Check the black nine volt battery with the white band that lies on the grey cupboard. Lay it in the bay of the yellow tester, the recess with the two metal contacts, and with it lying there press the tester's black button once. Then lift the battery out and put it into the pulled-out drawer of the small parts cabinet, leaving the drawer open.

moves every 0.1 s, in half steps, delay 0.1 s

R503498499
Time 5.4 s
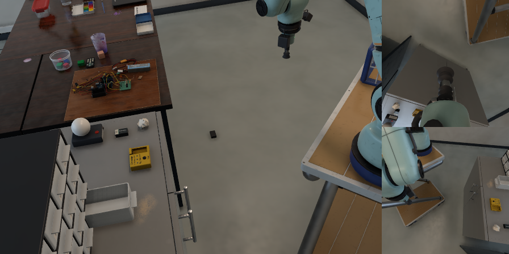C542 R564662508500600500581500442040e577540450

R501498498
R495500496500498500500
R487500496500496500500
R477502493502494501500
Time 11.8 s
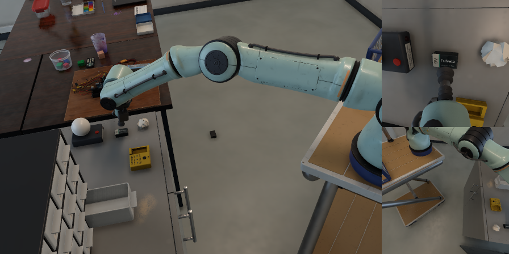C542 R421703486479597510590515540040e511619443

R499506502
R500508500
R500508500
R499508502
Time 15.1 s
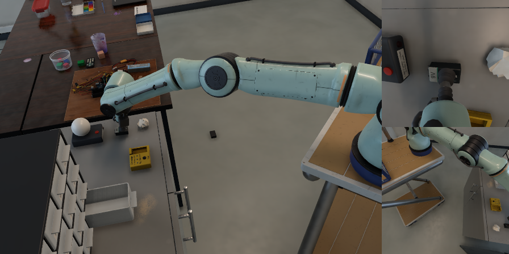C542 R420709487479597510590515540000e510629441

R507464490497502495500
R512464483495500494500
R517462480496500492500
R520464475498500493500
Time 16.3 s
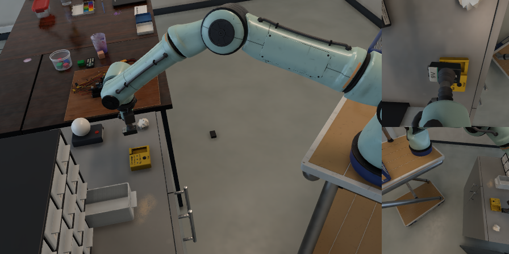C542 R434694468495600503592504538000e513597439

R525498472497500495500
R522500477497500495500
R516502482
R512502489499500497500
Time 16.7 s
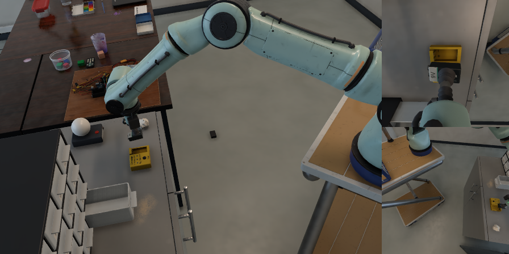C542 R438694462498600501592501538000e514592437

R507498492
R504498495
hold
hold
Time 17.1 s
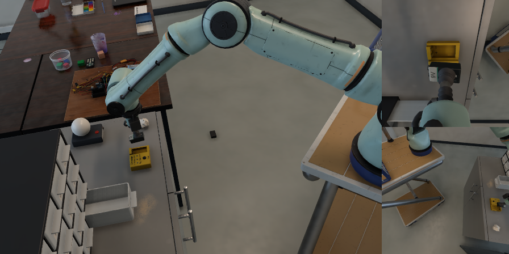C542 R439695461499600501592500538000e514591436

hold
R502500501
R502504501499500502500
R502508501501500504500
R502512501503500505500
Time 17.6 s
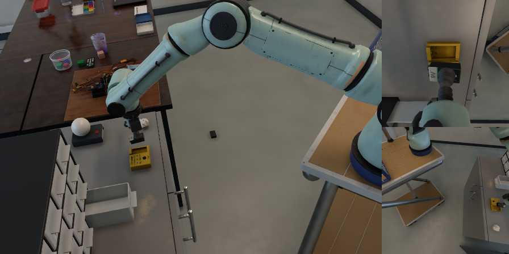C542 R439696461499600501592501538000e514592437

R502516501503500505500
R501518503502498507500
R501518503504498508500
R499520502504500508500
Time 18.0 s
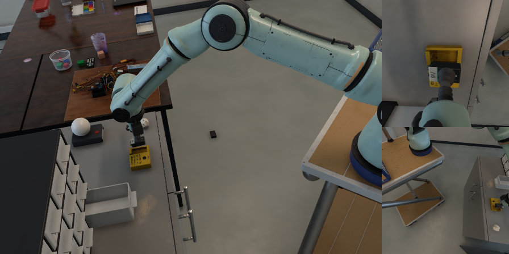C542 R439700461495600502592504539000e514593436

R497520501504500508500
R499518504502500507500
R501514503502500507500
R502512501
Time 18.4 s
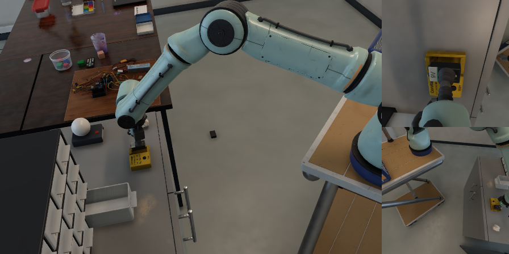C542 R439705462490599505592508539000e513595435

R502508501
R502506501
hold
hold
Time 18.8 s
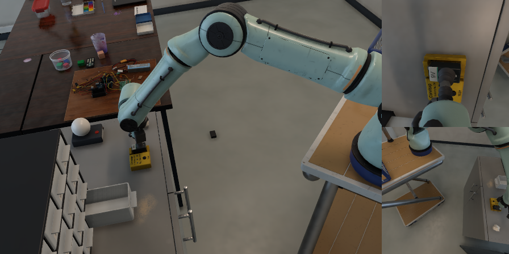C542 R439707462489599505592508539000e512596435

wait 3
R503498499
hold
R501500496
hold
R502502501
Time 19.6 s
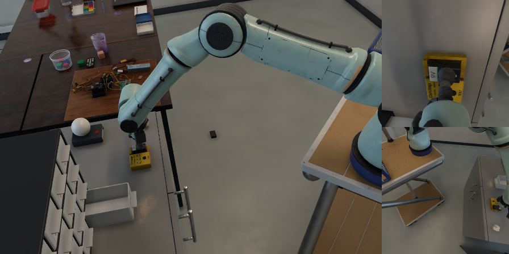C542 R439708461489599505592508539000e512596435

R501504503
R502504501
R501504498
hold
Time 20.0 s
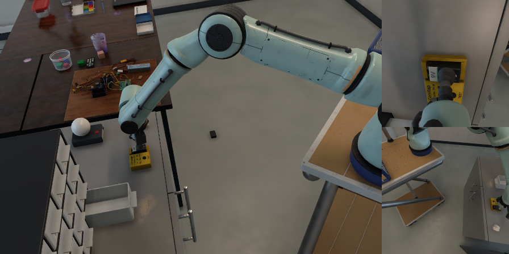C542 R439709461489599505592508539000e512597435

R502502501
R502502501
R502502501
R502502501
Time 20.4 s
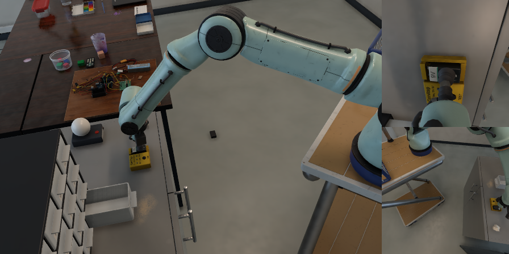C542 R439710461489599505592509539000e511598435

R502502501
R500502500
R500502500
R502502501
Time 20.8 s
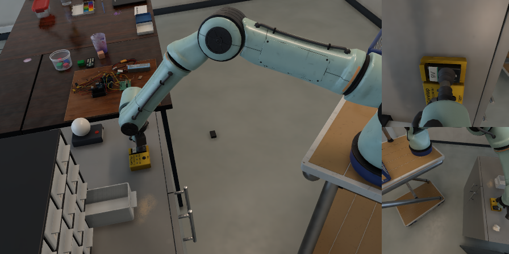C542 R439710461489599505592508539000e511598435

R502498501
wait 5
R502498501500500500530
hold
hold
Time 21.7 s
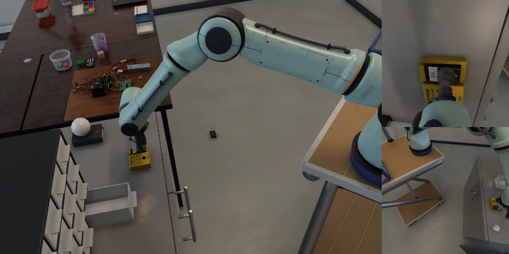C542 R439711461489599505592508539000e511599435

hold
hold
R504496499
hold
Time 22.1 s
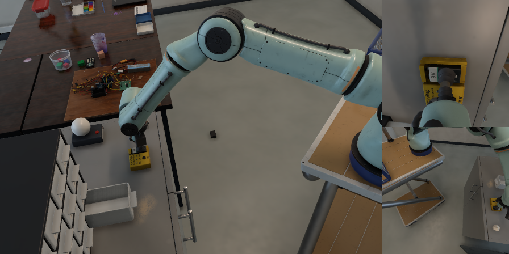C542 R438711461489599505592508539040e511598435

hold
hold
R503496499
R503492499
R503486497
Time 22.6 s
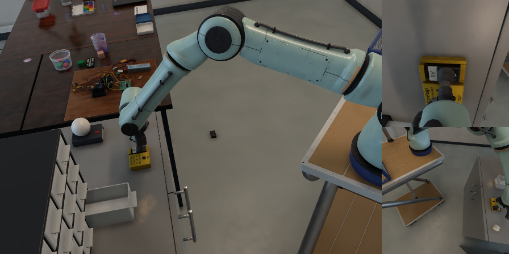C542 R439710461489599505592508539040e511598435

R504480495
R506476494499500497500
R507474490497500495500
R511478485497500495500
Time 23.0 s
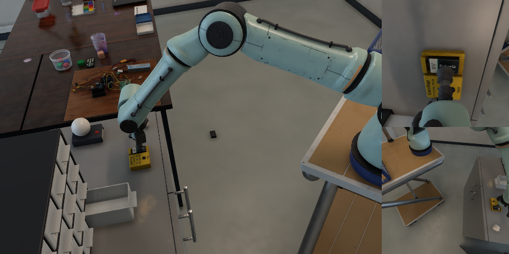C542 R439706460490599504592507539040e512595434

R515480480498500493500
R515484478498500493500
R516490476497500495500
R514498475497500495500
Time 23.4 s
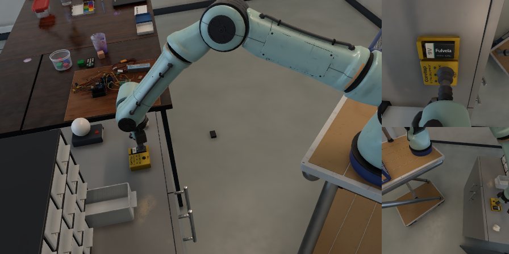C542 R442703455495600503592504539040e513591433

R509504478497500495500
R508508482497500495500
R508508488497500495500
R504506493
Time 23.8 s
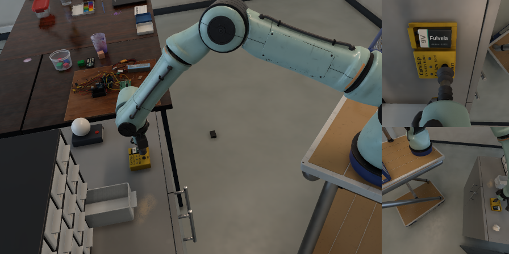C542 R444705451499600501592501539040e512591431

R501504496
hold
hold
R502498501
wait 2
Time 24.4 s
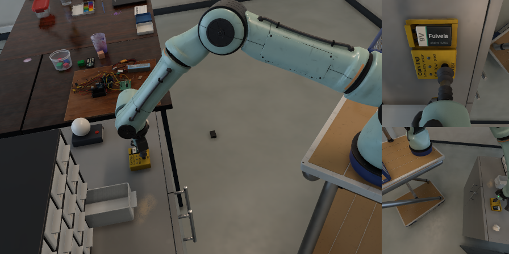C542 R444706450500600500592500539040e512592431

R501502503
R501506503
R500508500
R500506500
R502506501
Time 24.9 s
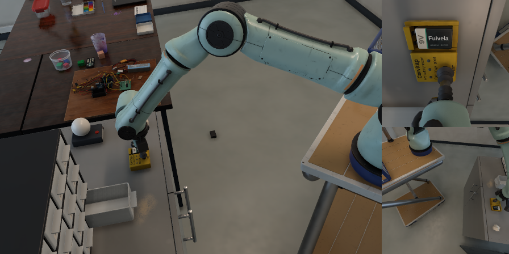C542 R443707450500600500592500539040e511594431

R502506501
R502506501
R501504503
R501504503
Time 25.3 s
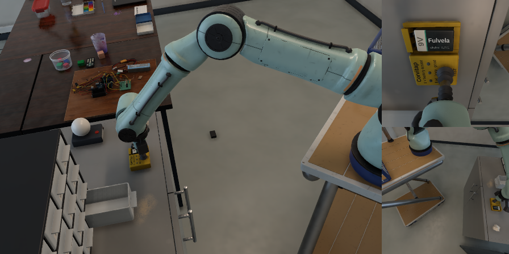C542 R443709450500600500592500539040e511595431

R502502501
R503502499
hold
R503502499
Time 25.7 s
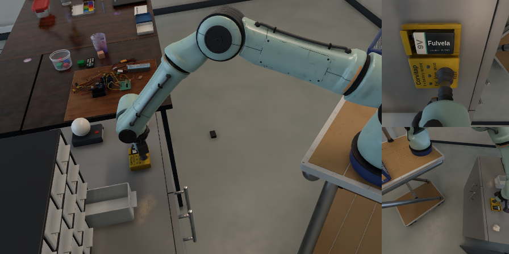C542 R443711450500600500592500539040e511596432

R502502501
R504502501
hold
hold
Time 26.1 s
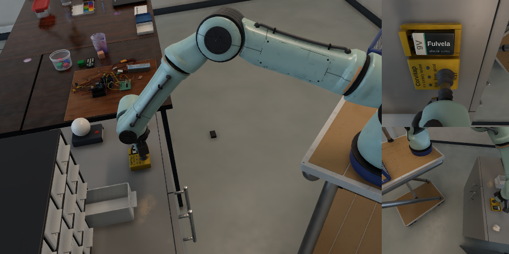C542 R443711450499600500592500539040e510597432

R504502499
R504504499
R504504499
R504504499
R504506499
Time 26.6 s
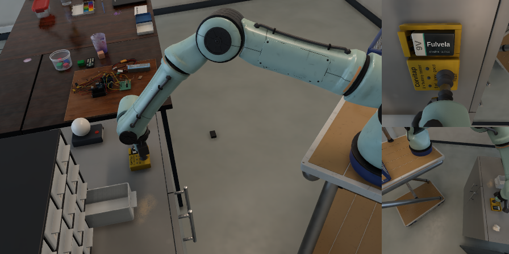C542 R443712450499600500592500539040e510597432

R504506499
hold
R506504500
hold
hold
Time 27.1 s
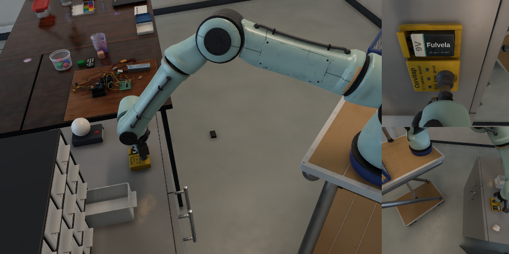C542 R443712450499600500592501539040e510597432

R504500499
R504496501
R504492501
R504490499
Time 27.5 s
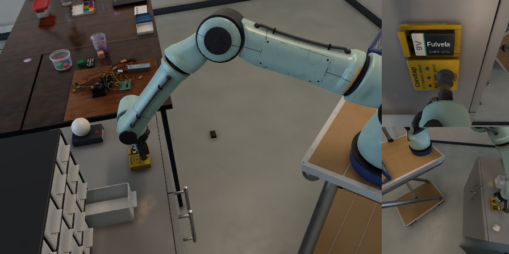C542 R443711450500600500592500539040e510597432

R503490499
hold
R502496501
R502496501
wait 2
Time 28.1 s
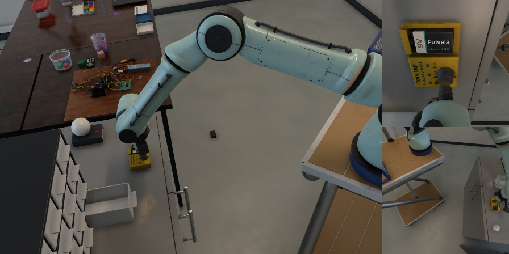C542 R443710450500600500592500539040e511596432

R502496501
R502494501
R502490501
R505490497
R506492495
R506494494
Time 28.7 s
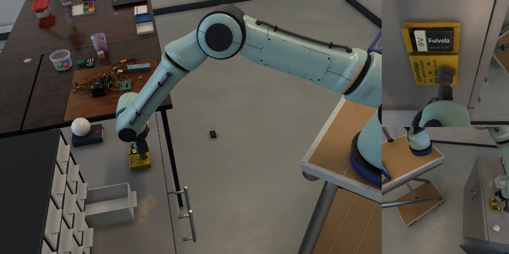C542 R444709450500600500592500539040e511595431

R507496492
R507498492
R506500494
R505502497
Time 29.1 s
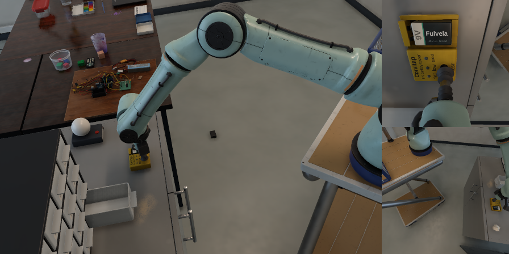C542 R444709448500600500592500539040e511593430

R502502501
R502504501
R502504501
R504506501
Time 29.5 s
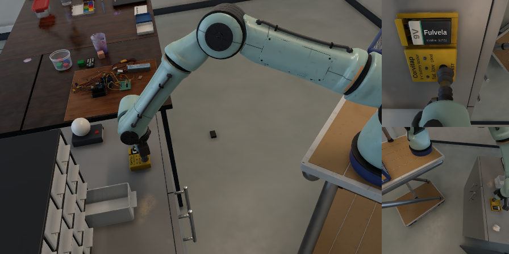C542 R445710448500600500592500539040e511594430

R504508501
R502508501
R501506498
R501506498
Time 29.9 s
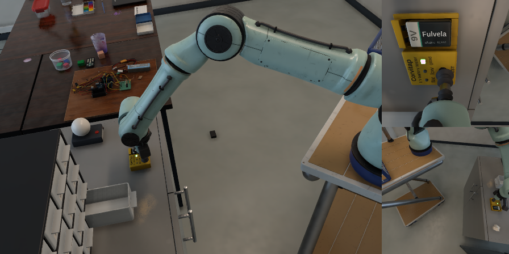C542 R445711448499600500592500539040e510595430

R503508499
R503506499
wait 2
R503502499
R503498499
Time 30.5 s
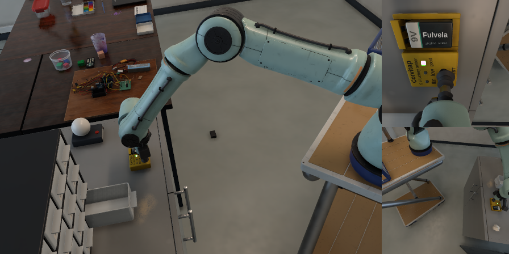C542 R444712448499600500592501539040e510596430

R503490499
R502484501
R501480504
R500474508
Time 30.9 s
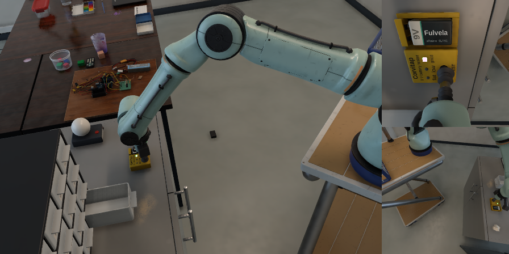C542 R444710448500600500592500539040e511594430

R498470512
R497470516
R492476525
R490484531
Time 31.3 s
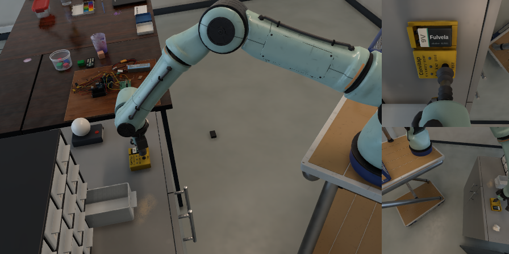C542 R443704451499600500592500539040e512592432

R492494531
R493500529
R492504525500500500500
R493508521
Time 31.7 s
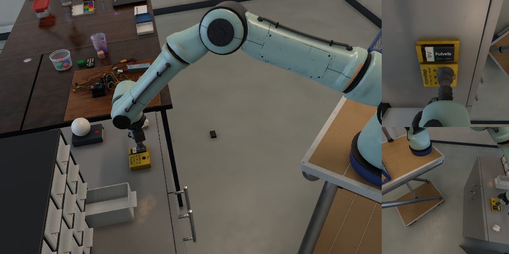C542 R441704458500600500592500539040e513595435

R495512515
R496514511
R498512506
hold
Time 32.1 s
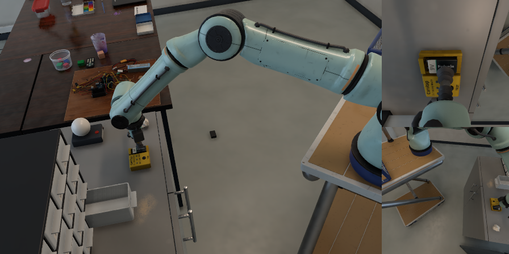C542 R439707461500600500592500539040e512600437

R503500499
hold
R502498501
hold
R502498501500500500460
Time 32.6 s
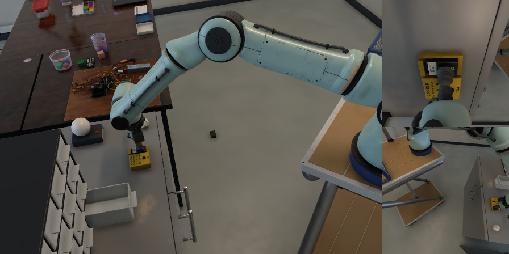C542 R439708461500600500592500539040e511601437

R502500501
R502502501
R502506501
R502508501
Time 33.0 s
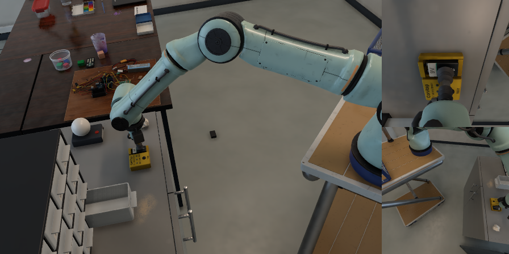C542 R439708461500600500592500539000e511601437

R502506501
R503502499
R503502499
R502504501
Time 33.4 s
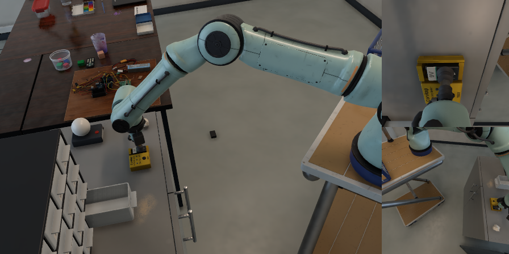C542 R439710461500600500592500539000e511603437

R502498501
hold
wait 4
R501496503
R502492501
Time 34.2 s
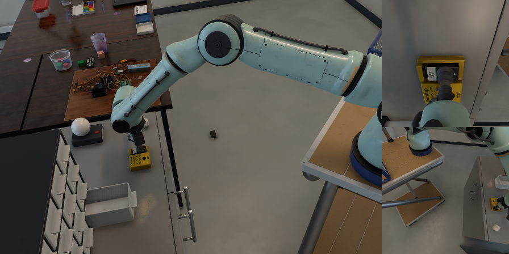C542 R439710461500600500592500539000e511603437

R500490500
R501488498
R501486498
R502484501
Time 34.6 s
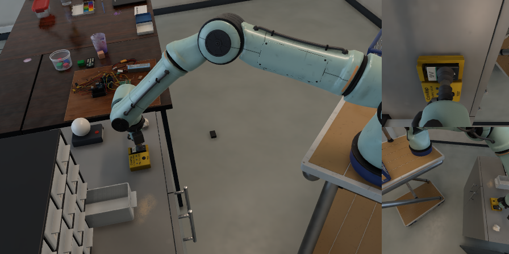C542 R439709461500600500592500539000e511602437

R502480501
R502480501
R502486501
hold
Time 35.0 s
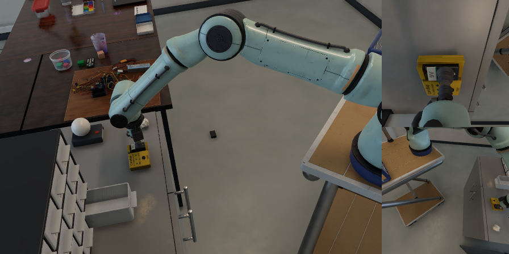C542 R439705461500600500592500539000e512600437

R502496501
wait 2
R502502501
R502506501
R500508500
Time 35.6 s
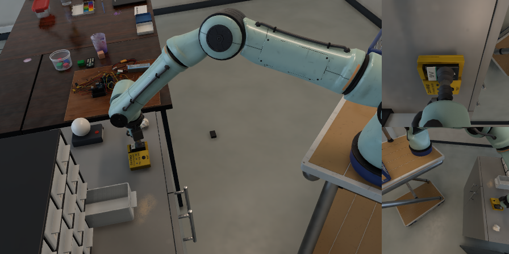C542 R439705461500600500592500539000e512600437

R500508500
R503508499
R504510499
R502510501
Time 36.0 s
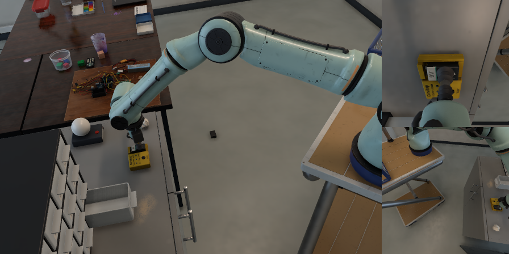C542 R439708461500600500592500539000e511601437

R502508501
R503506499
R504502499499500502500
R504498499498500506500
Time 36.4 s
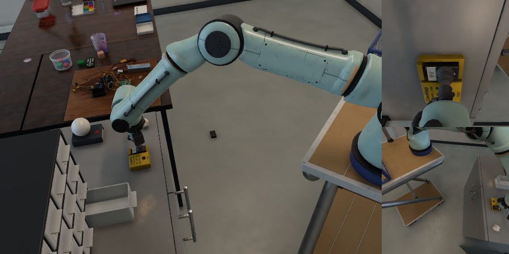C542 R439710461500600500592500539000e511603437

R504496501499500510500
R502496501499500510500
R502496501498500512500
R503496499498500514500
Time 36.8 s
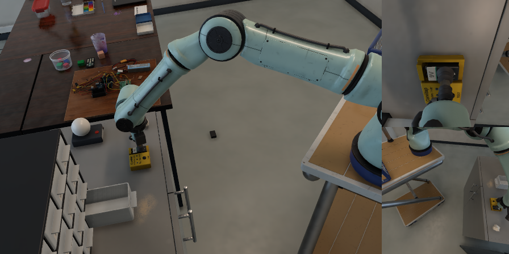C542 R439710461494600499592506539000e512600438

R504496501498500514500
R504496501498500514500
R504496501496500511500
R502496501497500510500
